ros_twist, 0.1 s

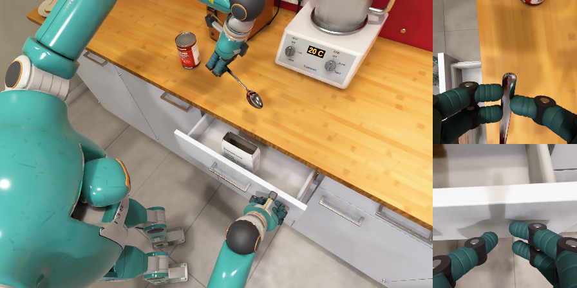R 536 -45 836, 45 46 -77, 71 -70 0, 13, tips 0 -16 146, 12 13 146, -12 15 147. L 471 292 1084, -22 31 -92, 80 60 1, 5, tips 0 13 129, 12 -9 130, -12 -9 131. Camera 418 -251 1586, -1 51 -86, 98 -16 -11

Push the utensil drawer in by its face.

right_twist: {linear: {x: 0.069, y: 0.065, z: -0.002}, angular: {x: 0.00, y: 0.00, z: 0.00}}
right_gripper: {position: 0.014}
right_thumb: {thumb_x: 0.000, thumb_y: 0.000, thumb_z: 0.000}
right_index: {index_x: 0.000, index_y: 0.000, index_z: 0.000}
right_middle: {middle_x: 0.000, middle_y: 0.000, middle_z: 0.000}
left_twist: {linear: {x: 0.044, y: -0.073, z: 0.046}, angular: {x: 0.37, y: 0.20, z: -0.89}}
left_gripper: {position: 0.000}
left_thumb: {thumb_x: 0.000, thumb_y: 0.000, thumb_z: 0.000}
left_index: {index_x: 0.000, index_y: 0.000, index_z: 0.000}
left_middle: {middle_x: 0.000, middle_y: 0.000, middle_z: 0.000}
